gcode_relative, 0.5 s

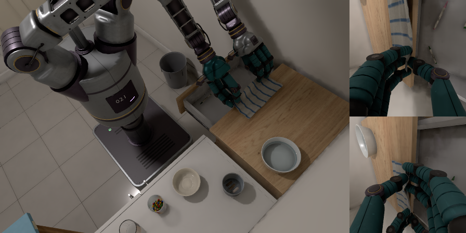R 510 412 179, 72 2 -69, -69 0 -72, 0, tips 0 -13 231, 37 -2 232, 0 15 236, -37 5 232. L 512 617 179, 72 0 -69, -69 1 -72, 0, tips 0 12 232, 37 -2 232, 0 -15 236, -37 0 232. Camera 924 -135 1220, -46 22 -86, 65 74 -15

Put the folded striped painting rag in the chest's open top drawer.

T1 G91 G1 X-3.6 Y-5.8 Z44.8 A-0.1 B2.2 C-0.2 S0.0
T2 G91 G1 X-5.5 Y-5.5 Z45.5 A0.2 B2.1 C0.2 S0.5
